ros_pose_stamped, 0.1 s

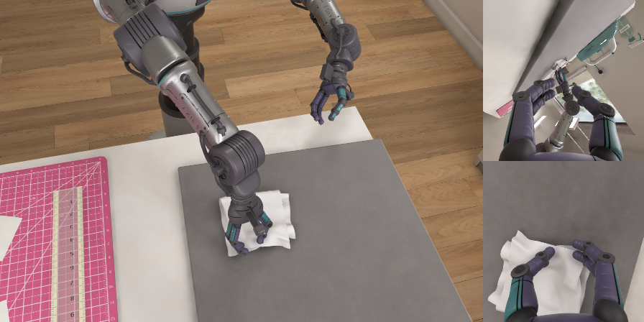R 470 -421 886, 32 -20 -93, -54 -84 0, 19, tips 0 -16 96, 8 15 97, -8 15 96. L 466 -133 921, 23 -93 -29, 74 -3 67, 18, tips 0 15 96, 8 -14 97, -8 -14 97. Camera 583 -679 1510, -28 51 -82, 85 52 3
right_pose: {position: {x: 0.4701, y: -0.4211, z: 0.8856}, orientation: {x: 0.942, y: -0.277, z: 0.184, w: 0.053}}
right_gripper: {position: 0.0192}
right_thumb: {thumb_x: 0.0000, thumb_y: -0.0156, thumb_z: 0.0959}
right_index: {index_x: 0.0076, index_y: 0.0148, index_z: 0.0967}
right_middle: {middle_x: -0.0076, middle_y: 0.0150, middle_z: 0.0964}
left_pose: {position: {x: 0.4659, y: -0.1327, z: 0.9209}, orientation: {x: 0.699, y: 0.397, z: -0.159, w: 0.573}}
left_gripper: {position: 0.0179}
left_thumb: {thumb_x: 0.0000, thumb_y: 0.0150, thumb_z: 0.0960}
left_index: {index_x: 0.0076, index_y: -0.0142, index_z: 0.0970}
left_middle: {middle_x: -0.0076, middle_y: -0.0142, middle_z: 0.0970}

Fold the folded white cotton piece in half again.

right_pose: {position: {x: 0.4695, y: -0.4212, z: 0.8820}, orientation: {x: 0.942, y: -0.277, z: 0.184, w: 0.053}}
right_gripper: {position: 0.0196}
right_thumb: {thumb_x: 0.0000, thumb_y: -0.0152, thumb_z: 0.0959}
right_index: {index_x: 0.0076, index_y: 0.0151, index_z: 0.0968}
right_middle: {middle_x: -0.0076, middle_y: 0.0154, middle_z: 0.0966}
left_thumb: {thumb_x: 0.0000, thumb_y: 0.0145, thumb_z: 0.0966}
left_index: {index_x: 0.0076, index_y: -0.0139, index_z: 0.0971}
left_middle: {middle_x: -0.0076, middle_y: -0.0139, middle_z: 0.0971}
